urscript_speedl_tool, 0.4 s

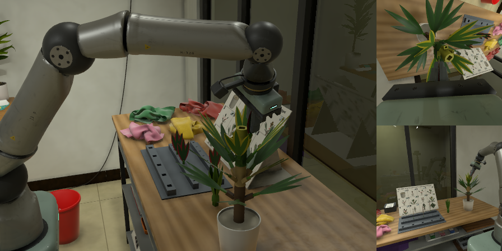R 140 329 829, 4 90 44, -47 -37 80, 2. Base. Camera 703, -1 37 93, 100 2 0

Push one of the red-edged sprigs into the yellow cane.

speedl(in_tool([0.002, -0.002, 0.009, 0.00, 0.00, 0.00]), a=5)
rq_move(255)
set_base([0.000, 0.000, 0.000])
